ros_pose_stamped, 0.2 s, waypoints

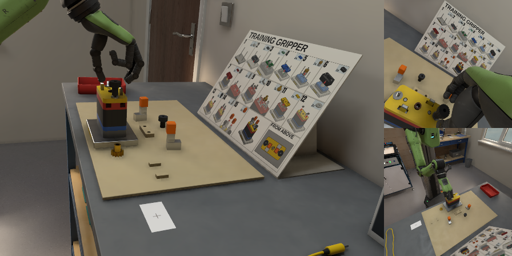R 565 -247 166, 1 0 -100, 95 -32 1, 40, tips 15 19 124, 23 74 126, 6 75 125, -10 40 66. Base. Camera 248 -919 340, 59 73 -36, 80 -60 9
pose: {position: {x: 0.5648, y: -0.2466, z: 0.1658}, orientation: {x: 0.813, y: 0.582, z: 0.005, w: 0.002}}
gripper: {position: 0.0405}
thumb: {thumb_x: 0.0150, thumb_y: 0.0190, thumb_z: 0.1242}
index: {index_x: 0.0232, index_y: 0.0744, index_z: 0.1255}
middle: {middle_x: 0.0063, middle_y: 0.0746, middle_z: 0.1249}
ring: {ring_x: -0.0100, ring_y: 0.0401, ring_z: 0.0657}
base: {forward: 0.0000, left: 0.0000, turn_left: 0.000}

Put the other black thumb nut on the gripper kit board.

pose: {position: {x: 0.5633, y: -0.2465, z: 0.1527}, orientation: {x: 0.813, y: 0.582, z: 0.002, w: 0.001}}
gripper: {position: 0.0412}
thumb: {thumb_x: 0.0151, thumb_y: 0.0187, thumb_z: 0.1242}
middle: {middle_x: 0.0062, middle_y: 0.0747, middle_z: 0.1258}
ring: {ring_x: -0.0100, ring_y: 0.0400, ring_z: 0.0658}
base: {forward: -0.0002, left: 0.0000, turn_left: 0.000}
